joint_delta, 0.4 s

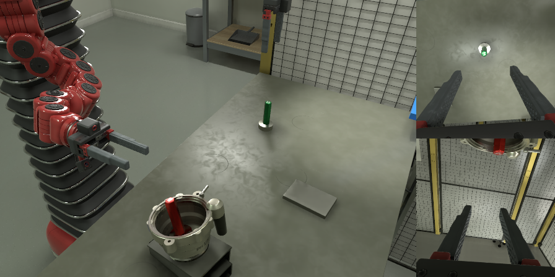R joints 45 0 -27 31 28 -25 -75, 648 -340 265, 100 0 3, 0 100 -7, 46. L joints 42 36 -22 4 14 -39 8, 680 239 298, 0 0 -100, 0 100 0, 80. Torso joints 802. Camera 1054 -709 713, -42 67 -61, 85 53 -1

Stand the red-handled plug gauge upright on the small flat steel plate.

R502499502499506502496500 L505497496501496501502500 T459
